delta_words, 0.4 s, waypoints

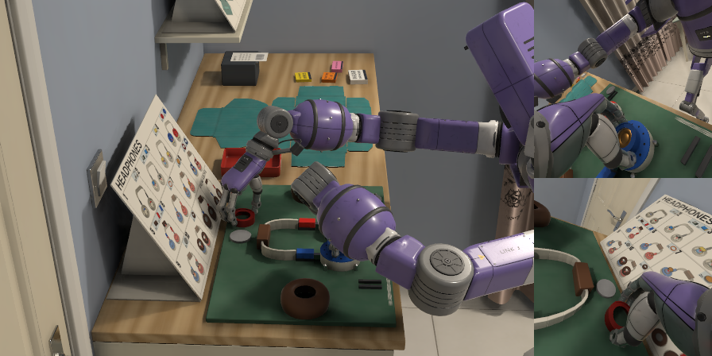R -82 957 1561, -3 100 -3, -78 -4 -63, 47, tips 15 14 124, 24 76 126, 6 76 125, -10 43 56. L 127 930 1399, 1 100 4, -41 4 -91, 47, tips 15 -14 124, 24 -77 125, 6 -77 125, -11 -43 56. Base. Camera 988, -1 48 87, 100 3 0

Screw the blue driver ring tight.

R right 1 up 20 tipaway 0 close 15t500515498i499493499m500491497r500500500 L right 0 ccw 4 open 5t500503500i500497500m500497500r500500500 B500500500
